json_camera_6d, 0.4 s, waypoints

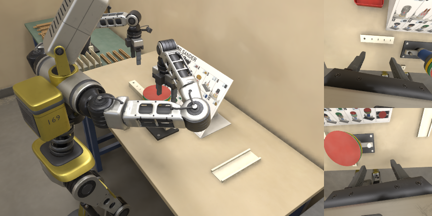R 17 -47 1163, 0 78 62, 69 45 -57, 70. L -131 -248 1473, -1 79 61, 40 56 -72, 70. Base. Camera 934, 0 -79 -62
{"right": {"position": [0.017, -0.047, 1.163], "rotation": [0.726, -0.424, 0.541, 0.688, 0.453, -0.567], "gripper": 0.070}, "left": {"position": [-0.131, -0.248, 1.473], "rotation": [0.914, -0.244, 0.323, 0.405, 0.563, -0.720], "gripper": 0.070}, "base": [0.000, 0.000, 0.000]}

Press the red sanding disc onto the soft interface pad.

{"right": {"position": [0.033, -0.027, 1.118], "rotation": [0.734, -0.416, 0.538, 0.679, 0.456, -0.574], "gripper": 0.070}, "left": {"position": [-0.131, -0.247, 1.473], "rotation": [0.914, -0.244, 0.323, 0.405, 0.564, -0.720], "gripper": 0.070}, "base": [0.000, 0.000, 0.000]}
